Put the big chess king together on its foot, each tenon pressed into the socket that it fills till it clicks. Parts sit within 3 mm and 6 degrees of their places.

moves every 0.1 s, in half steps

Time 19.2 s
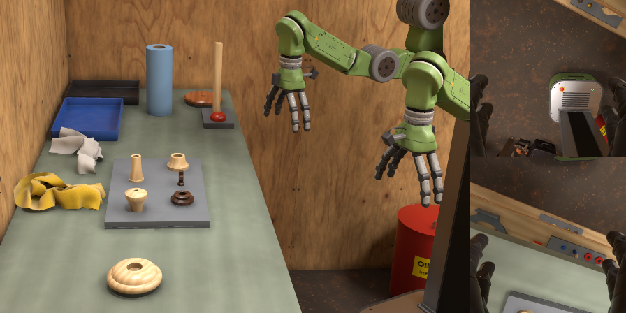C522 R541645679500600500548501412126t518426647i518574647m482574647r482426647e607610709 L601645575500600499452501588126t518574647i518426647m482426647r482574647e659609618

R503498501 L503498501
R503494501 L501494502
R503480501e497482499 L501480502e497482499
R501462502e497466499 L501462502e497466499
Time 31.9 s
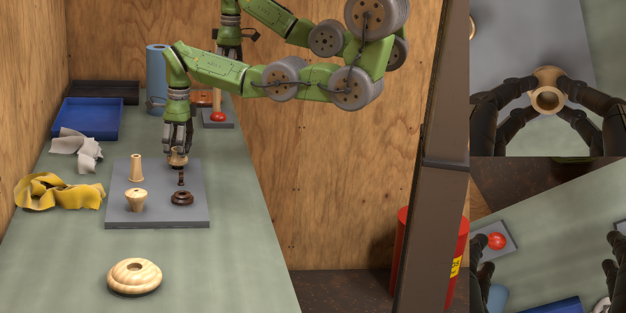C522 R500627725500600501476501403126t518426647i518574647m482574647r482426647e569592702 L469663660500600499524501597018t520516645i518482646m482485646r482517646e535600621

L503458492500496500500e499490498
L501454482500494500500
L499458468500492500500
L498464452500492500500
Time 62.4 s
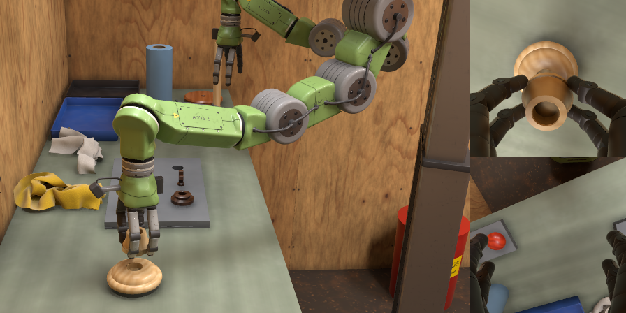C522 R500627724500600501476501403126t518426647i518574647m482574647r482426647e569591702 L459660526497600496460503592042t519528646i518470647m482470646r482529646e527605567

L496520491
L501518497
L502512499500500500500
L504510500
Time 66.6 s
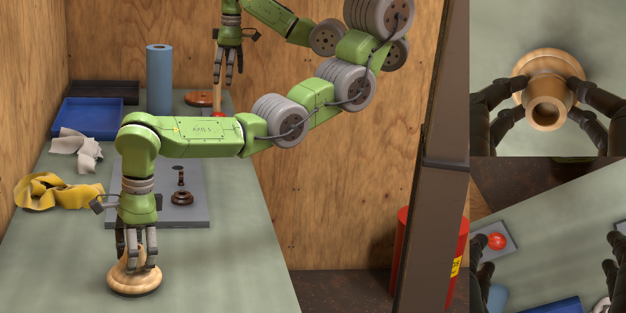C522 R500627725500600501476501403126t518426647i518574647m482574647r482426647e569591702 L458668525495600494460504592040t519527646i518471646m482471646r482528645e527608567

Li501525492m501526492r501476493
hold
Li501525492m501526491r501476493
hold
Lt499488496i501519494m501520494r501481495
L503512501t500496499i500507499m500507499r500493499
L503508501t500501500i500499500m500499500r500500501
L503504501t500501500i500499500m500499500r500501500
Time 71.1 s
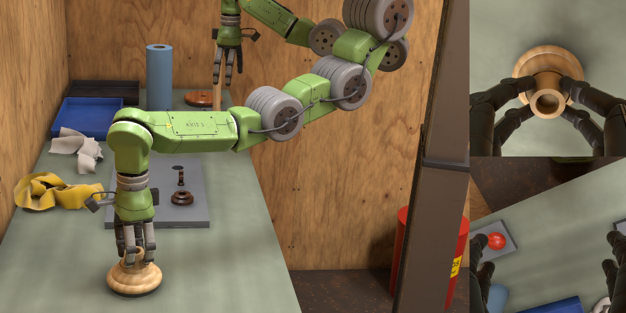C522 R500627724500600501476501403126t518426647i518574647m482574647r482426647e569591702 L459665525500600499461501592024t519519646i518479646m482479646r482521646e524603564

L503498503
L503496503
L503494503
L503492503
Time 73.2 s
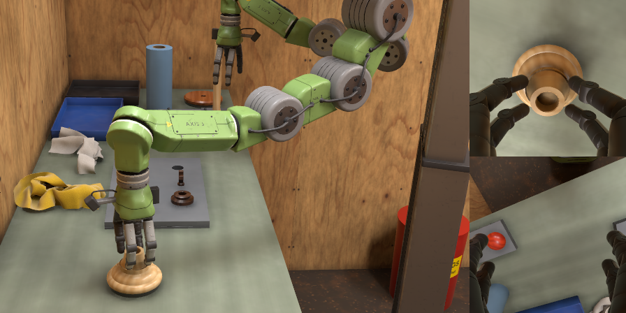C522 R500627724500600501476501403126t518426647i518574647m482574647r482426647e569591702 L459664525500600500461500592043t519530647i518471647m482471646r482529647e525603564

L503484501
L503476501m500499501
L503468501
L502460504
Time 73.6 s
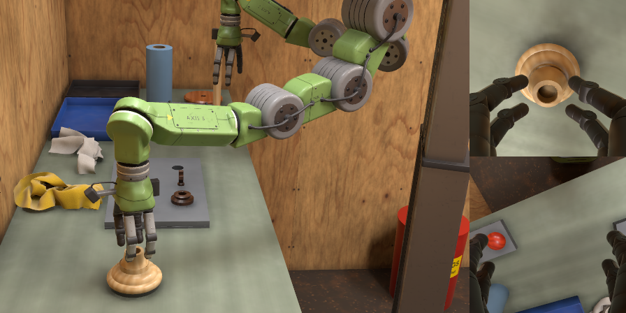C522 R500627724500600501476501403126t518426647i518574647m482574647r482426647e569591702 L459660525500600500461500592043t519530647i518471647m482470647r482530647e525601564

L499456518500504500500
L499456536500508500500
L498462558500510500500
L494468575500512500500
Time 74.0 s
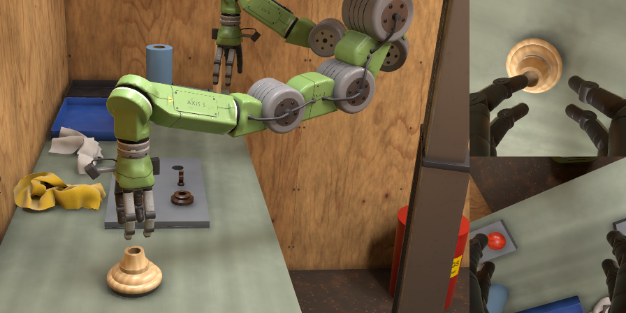C522 R500627724500600501476501403126t518426647i518574647m482574647r482426647e569591702 L458652531500600499465500594043t519530647i518471647m482470647r482530647e525599568

L495474586500514500500
L494476593502516499500
L493480600502518499500
L491484605501518497500
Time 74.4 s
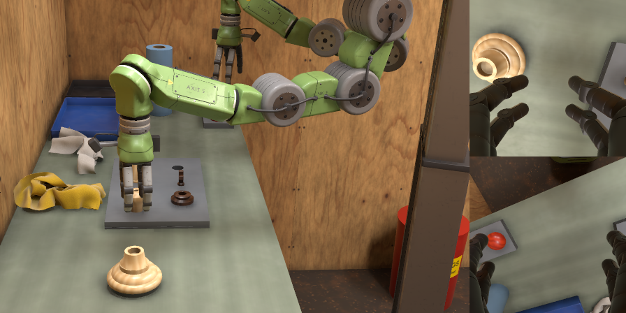C522 R500627724500600501476501403126t518426647i518574647m482574647r482426647e569591702 L456647553499600499477501597043t519530647i518471647m482470647r482530647e527599577

L493486606501518497500
L495486605502516499500
L497488605500516500500
L498490606500518500500
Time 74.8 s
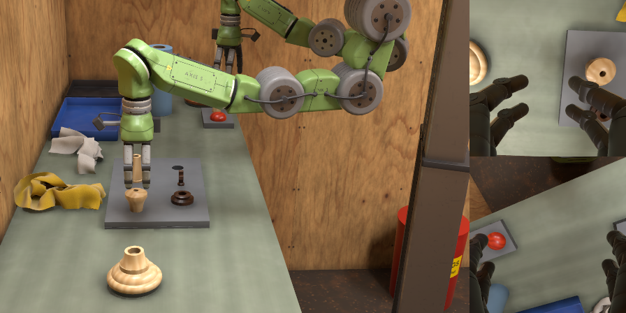C522 R500627724500600501476501403126t518426647i518574647m482574647r482426647e569591702 L454644574500600499489501599043t519530647i518471647m482470647r482530647e528598586

L497494609502518499500
L494498608502518499500
L493502606502518499500e490502542
L491502605503518501500
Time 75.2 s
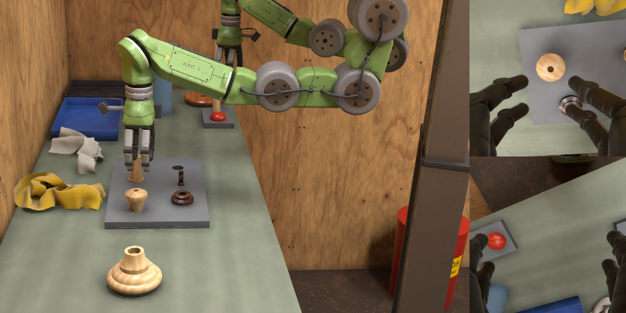C522 R500628724500600501476501403126t518426647i518574647m482574647r482426647e569591702 L452644597500600499503501600043t519530647i518471647m482470647r482530647e527597595

L491504605503516501500
L492504604501516502500
L495508601500516500500
L496512598502516499500
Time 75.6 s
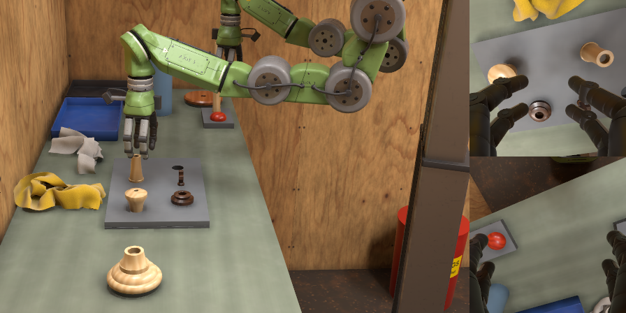C522 R500627724500600501476501403126t518426647i518574647m482574647r482426647e569591702 L450646618500600499514501599043t519530647i518471647m482470647r482530647e525597604

L497516589503516501500e485502540
L498520578501514502500e488508536
L498528563501510502500e489510529
L498534549501508502500e490510522
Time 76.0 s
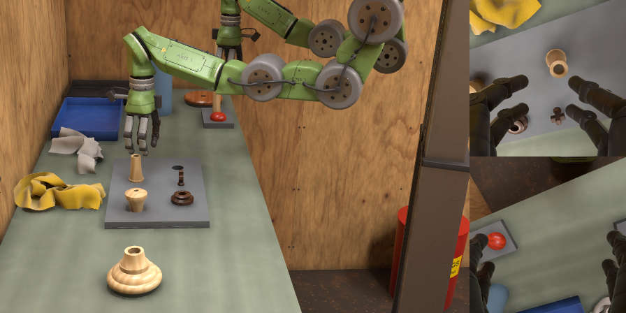C522 R500627725500600501476501403126t518426647i518574647m482574647r482426647e569592702 L449650632500600499522501597043t519530647i518471647m482470647r482530647e522597611

Re496500502 L502538528e495518513
L502538510
L503534501
L502526499
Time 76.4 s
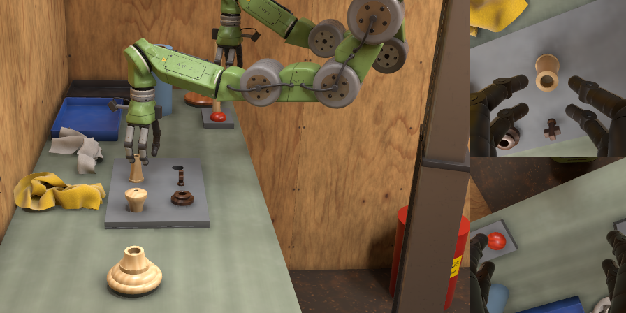C522 R500627725500600501476501403126t518426647i518574647m482574647r482426647e569592702 L448658636500600499524501597043t519530647i518471647m482470647r482530647e522601613

L502516499
L500506500
hold
hold
hold
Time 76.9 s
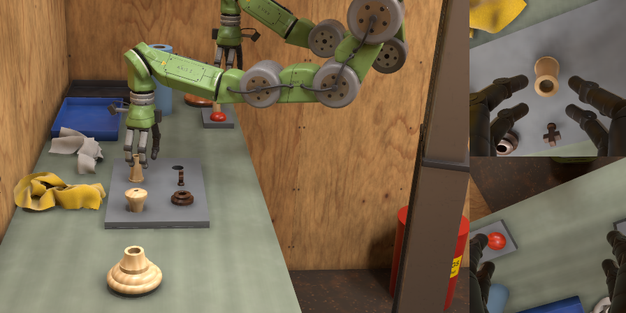C522 R500627724500600501476501403126t518426647i518574647m482574647r482426647e569592702 L448661636499600499524501597043t519530647i518471647m482470647r482530647e522601613

hold
hold
L503500497
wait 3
L502502499t500494500i500507500m500506500r500494500
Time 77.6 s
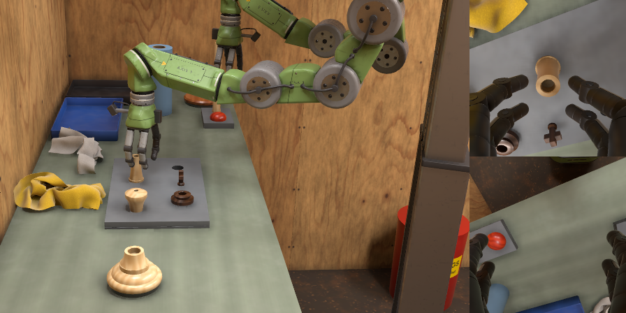C522 R500627724500600501476501403126t518426647i518574647m482574647r482426647e569592702 L448661636499600499524501597043t519530647i518471647m482470647r482530647e522602613

L502506499t500489500i500512500m500512500r500489500
L502508499t500488500i500512500m500513500r500488500
L502508499t500495500i500507500m500506500r500495500
Lt500498500i500502499m500505499r500495500
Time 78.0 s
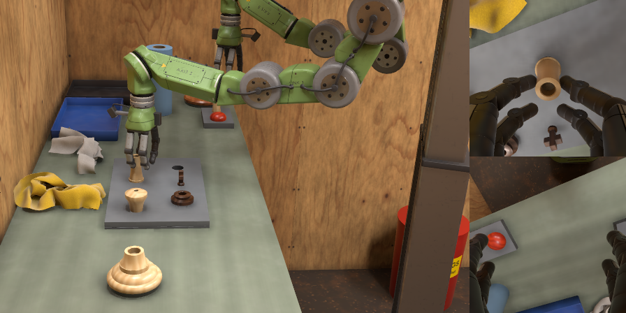C522 R500627724500600501476501403126t518426647i518574647m482574647r482426647e569592702 L448663636499600499524501597024t519520647i518480648m482481647r482519647e522602613

Lt500496498i500507497m500504498r500496498
Lt500492498i500512496m500509497r500491497
L502500499t500490496i500516494m500512495r500489495
Lr500491497
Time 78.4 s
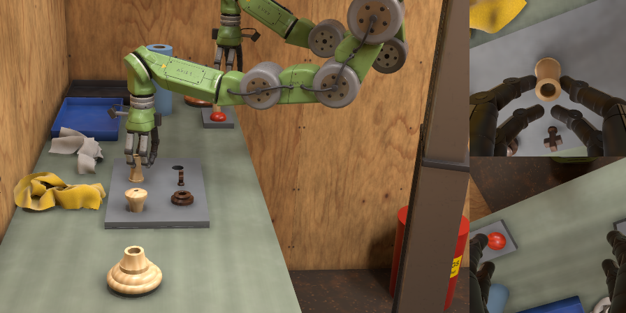C522 R500627724500600501476501403126t518426647i518574647m482574647r482426647e569592702 L448663636499600499524501597022t519519647i518481647m482491643r482510643e522602613

Lt500489496r500494498
Lm500503500
Lm500502500
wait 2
L502496499
L502494499
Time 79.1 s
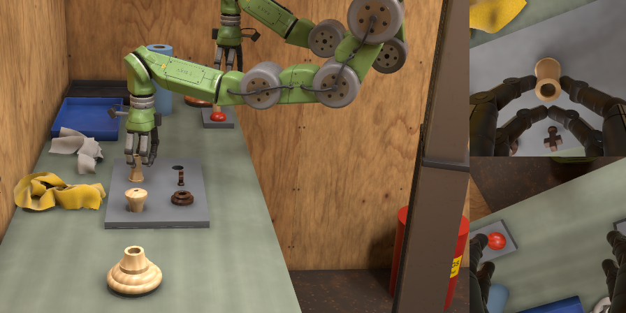C522 R500627724500600501476501403126t518426647i518574647m482574647r482426647e569592702 L448663636499600499524501597021t519519646i518481647m482494643r482507643e522602613

L502492499
L504492498
hold
hold
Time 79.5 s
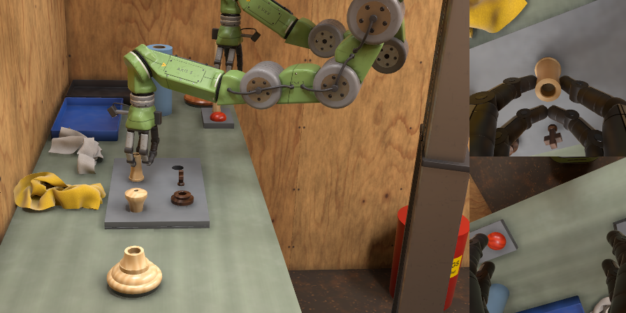C522 R500627724500600501476501403126t518426647i518574647m482574647r482426647e569592702 L448662636499600499524501597021t519519646i518481647m482494643r482507643e522602613

hold
L502494499
L502488499
L502482499
L502480499
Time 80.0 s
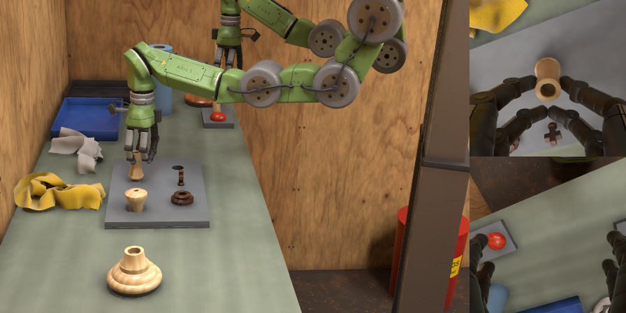C522 R500627724500600501476501403126t518426647i518574647m482574647r482426647e569592702 L448660636499600499524501597021t519519646i518481647m482494643r482507643e522601613

L502474499
L501468497
L503462492500498500500
L502456486500494500500
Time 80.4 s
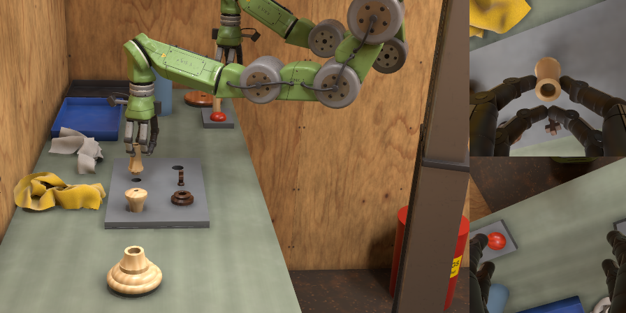C522 R500627725500600501476501403126t518426647i518574647m482574647r482426647e569592702 L448654635499600499524501597021t519519646i518481647m482494643r482507643e522598613

L505454473501492497500
L507456462499490498500
L511460447500488500500
L513462437500488500500e509494472
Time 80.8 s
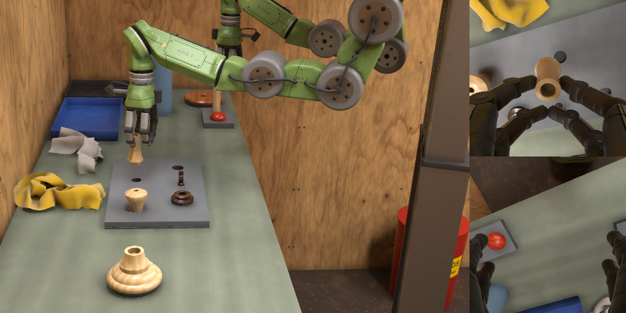C522 R500628725500600501476501403126t518426647i518574647m482574647r482426647e569592702 L449645628499600500517500599021t519519646i518481647m482494643r482507643e523595609

L514466424499488498500e507496468
L511468418499486498500e508486465
L511474414500484500500
L512478411500484500500
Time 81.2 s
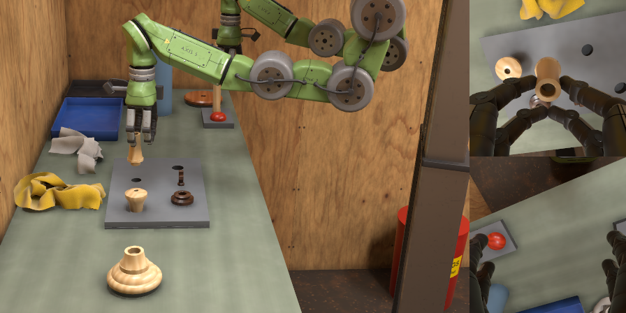C522 R500627724500600500476500403126t518426647i518574647m482574647r482426647e569592702 L451639614500600500509500600021t519519646i518481647m482494643r482507643e526593602

L516482409499484498500
L516480409499484498500
L515486407499484498500
L513488406498484501500
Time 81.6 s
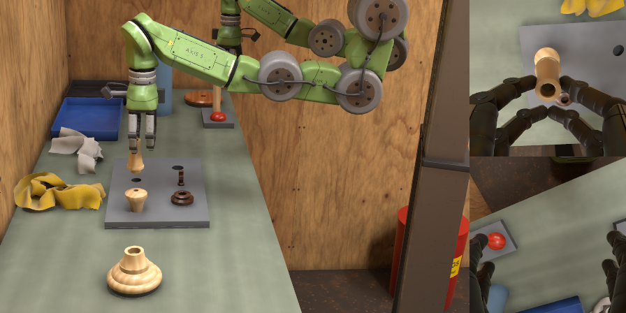C522 R500627724500600501476501403126t518426647i518574647m482574647r482426647e569592702 L454635593500600500496500600021t519519646i518481647m482494643r482507643e529591594

L512492405498486501500
L512492405500486500500
L514494406499484498500
L515494407498484501500
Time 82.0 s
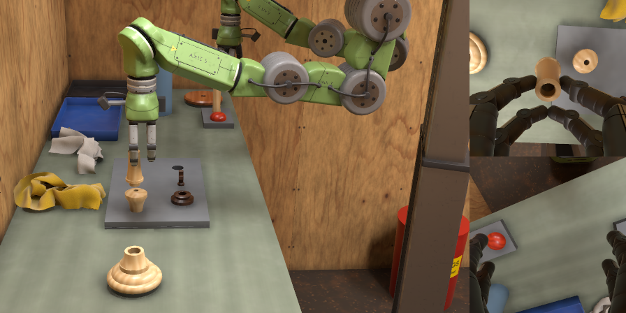C522 R500627724500600501476501403126t518426647i518574647m482574647r482426647e569592702 L456634576500600500486500599021t519519646i518481647m482494643r482507643e530590587

L516496409498484501500
L516500409498484501500
L514502410500486500500
L513504413500486500500
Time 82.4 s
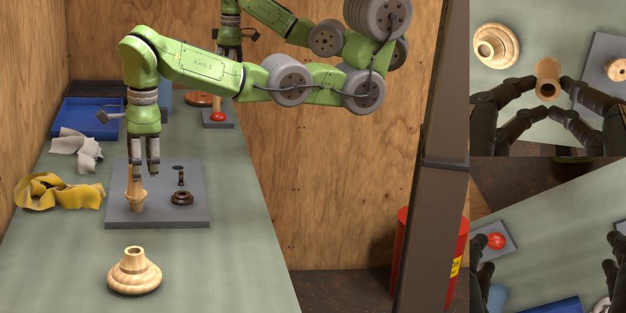C522 R500627724500600501476501403126t518426647i518574647m482574647r482426647e569592702 L459634554500600500474500597021t519519646i518481647m482494643r482507643e530589579

L509506419498486501500
L508508426498486501500
L510510434498488501500
L509512443498490501500
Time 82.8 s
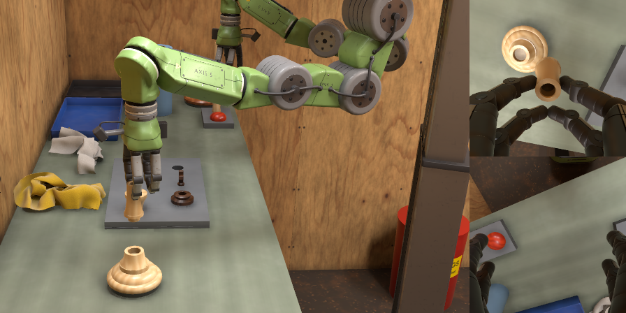C522 R500627724500600501476501403126t518426647i518574647m482574647r482426647e569592702 L461636540500600500465500594021t519519646i518481647m482494643r482507643e529589571

L508512450498492501500
L509512456498494501500
L508514465
L507518473
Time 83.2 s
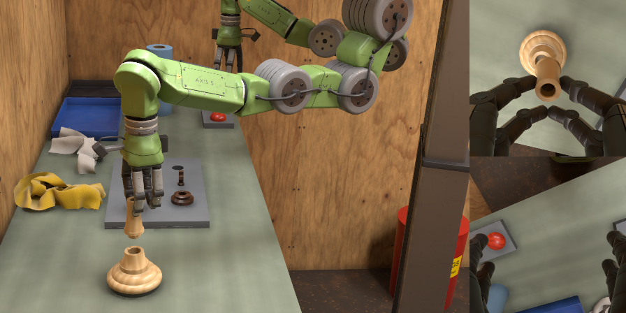C522 R500627724500600501476501403126t518426647i518574647m482574647r482426647e569592702 L462640529501600500460500592021t519519646i518481647m482494643r482507643e528589567

L504516485
L504514494
L504512500
L503506501
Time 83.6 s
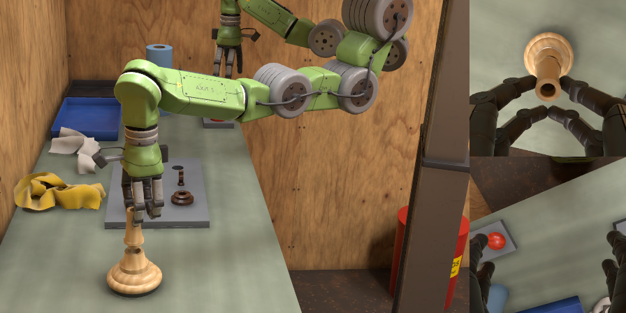C522 R500627724500600501476501403126t518426647i518574647m482574647r482426647e569592702 L463644526500600500460500592021t519519646i518481647m482494643r482507643e528591565

hold
L503498501
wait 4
L502496504
L502496505
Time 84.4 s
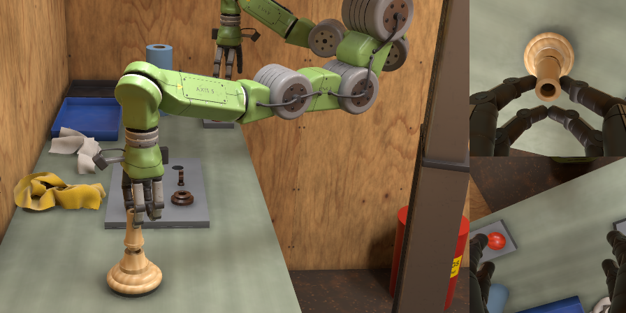C522 R500627724500600501476501403126t518426647i518574647m482574647r482426647e569592702 L463644526500600499460501592021t519519646i518481647m482494643r482507643e528591566

hold
hold
hold
L503500501
L503504501
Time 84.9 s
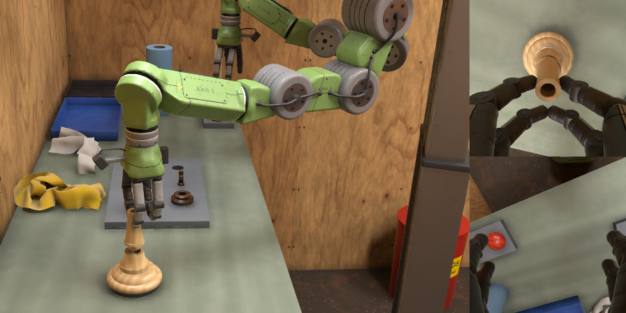C522 R500627724500600501476501403126t518426647i518574647m482574647r482426647e569592702 L463644527500600499461501592021t519519646i518481647m482494643r482507643e528591566

L503506503
L502506504
L502504504
L503504501
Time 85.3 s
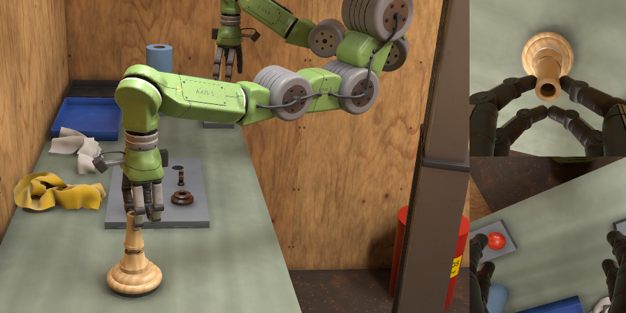C522 R500627724500600501476501403126t518426647i518574647m482574647r482426647e569592702 L463646527500600499461501592021t519519646i518481647m482494643r482507643e528592566

L504504500
L504504500e500512500
L503504501
L503506503
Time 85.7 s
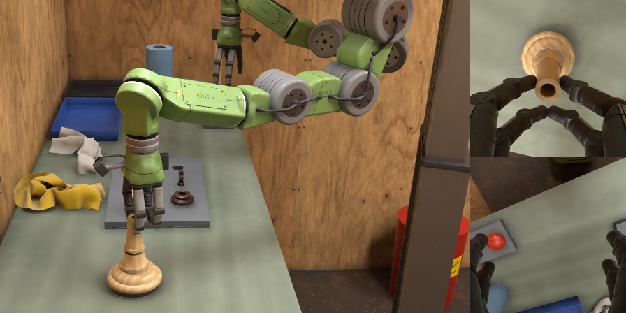C522 R500627724500600501476501403126t518426647i518574647m482574647r482426647e569592702 L463647527500600500461501592021t519519646i518481647m482494643r482507643e528594566

hold
L503504503
hold
hold
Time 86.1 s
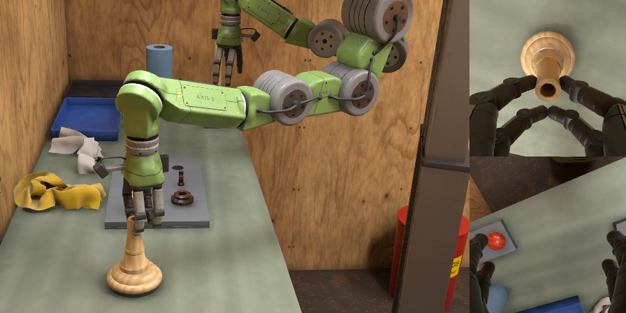C522 R500627724500600501476501403126t518426647i518574647m482574647r482426647e569592702 L463648527500600499461501592021t519519646i518481647m482494643r482507643e528595566

hold
Lt500484494i500522492m500508496r500492496
Lt500481492i500527489m500513494r500487494
Li500528488m500513493r500487493
L503500501t499480492r500487494
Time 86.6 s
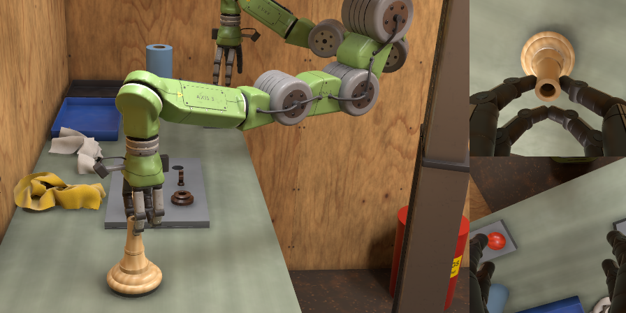C522 R500627724500600501476501403126t518426647i518574647m482574647r482426647e569592702 L463648527500600499461501592020t519518646i518482647m482495642r482506642e528595566

hold
L503502501
L503504501
L503506501
